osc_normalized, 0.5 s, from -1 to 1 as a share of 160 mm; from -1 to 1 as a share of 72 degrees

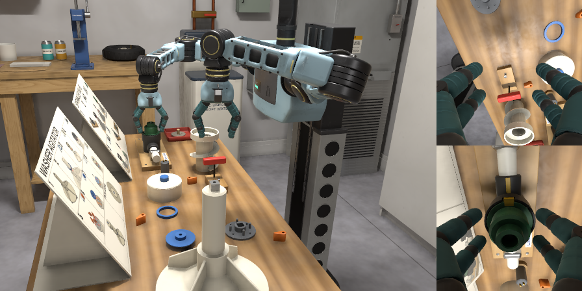R 495 -120 106, 1 0 -100, -100 5 -1, 59, tips 19 -38 131, 19 37 131, -19 37 131, -19 -38 131. L 370 300 229, 0 -1 -100, 97 -25 0, 59, tips 19 38 131, 19 -38 131, -19 -38 131, -19 38 131. Base. Camera 636 1230 568, -26 -89 -37, -96 27 2

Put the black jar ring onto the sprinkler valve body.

[0.002, -0.001, 0.204, 0.000, 0.000, 0.000, -0.10, 0.000, 0.000, 0.000, 0.000, 0.000, 0.000, 0.000, 0.000, 0.000, 0.000, 0.000, 0.000, 0.000, 0.000, 0.000, 0.000, 0.000, 0.000, -0.07, 0.000, 0.000, 0.000, 0.000, 0.000, 0.000, 0.000, 0.000, 0.000, 0.000, 0.000, 0.000, 0.000, 0.000, 0.000]
